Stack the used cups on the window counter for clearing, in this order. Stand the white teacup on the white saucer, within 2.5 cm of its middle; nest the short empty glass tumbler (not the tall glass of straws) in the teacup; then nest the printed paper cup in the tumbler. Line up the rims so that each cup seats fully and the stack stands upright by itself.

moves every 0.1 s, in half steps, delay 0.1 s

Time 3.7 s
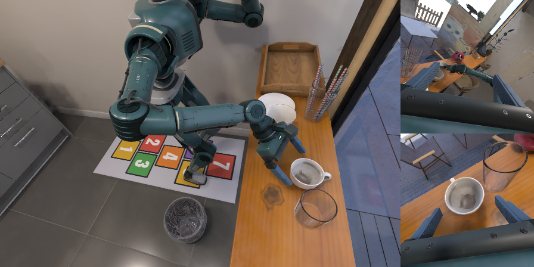C550 R553636322557571460442500418110e449577331 L524541437518514403411460477110e551597506

R511526491498500499465e519502501
R505516496
R502510497
hold
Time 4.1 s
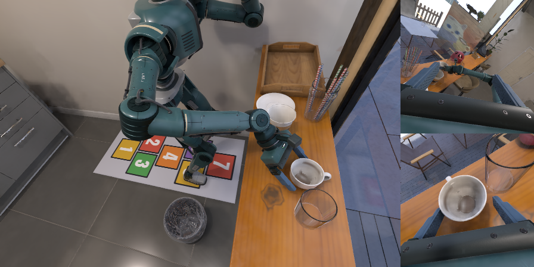C550 R555641320557571459442500418097e454577331 L524541437518514403411460477110e551597506

hold
hold
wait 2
R499490502500500500493
R499476502
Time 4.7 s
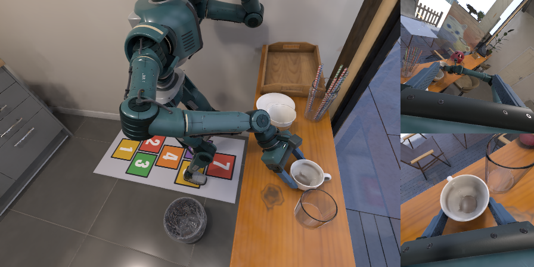C550 R556641320557571459442500418081e454578331 L524541437518514403411460477110e551597506

R500452500
R500434500500498500500
R501416503500494500500
R499406509500490500500
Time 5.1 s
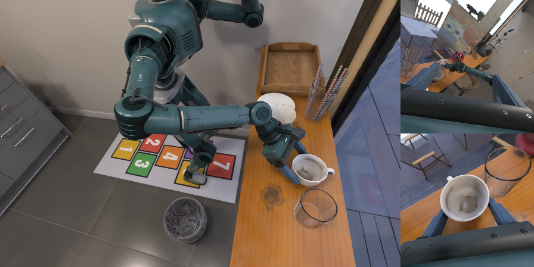C550 R555632320557571460443500418080e452576331 L524541437518514403411460477110e551597506

R497408522500488500500
R494418537500488500500
R490436556498486499500e484484501
R486454573499486497500
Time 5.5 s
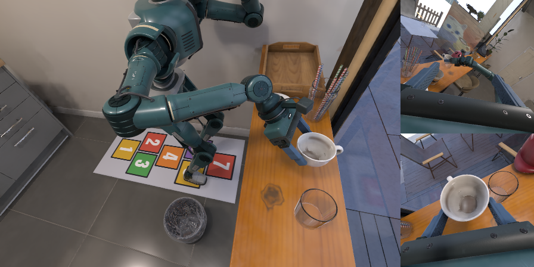C550 R555612325560572465450500413080e448573331 L524541437518514403411460477110e551597506

R483474588500484500500
R483488598500482500500
R489494604500480500500
R493498605502480501500
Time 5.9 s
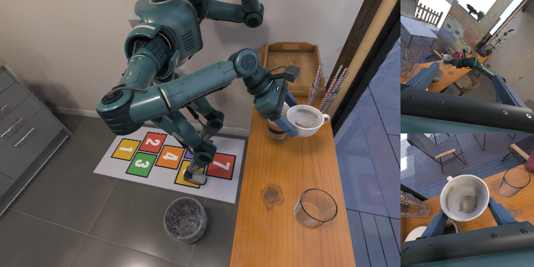C550 R551605344565571472461500408080e446572331 L524541437518514403411460477110e551597506

R500498605502482501500e534478504
R509498606500480500500e544470506
R516496606500480500500
R521498603501482498500
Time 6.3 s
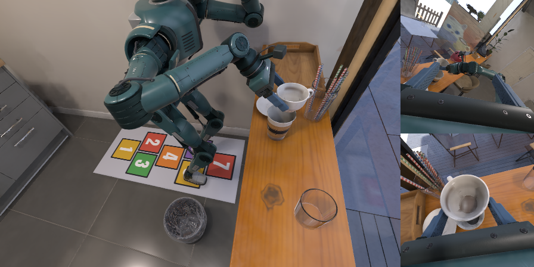C550 R551605368568571483476499403080e453567332 L524541437518514403411460477110e551597506

R525506600501482498500
R525516593500482500500
R524532580500484500500e568486525
R520552565501486498500
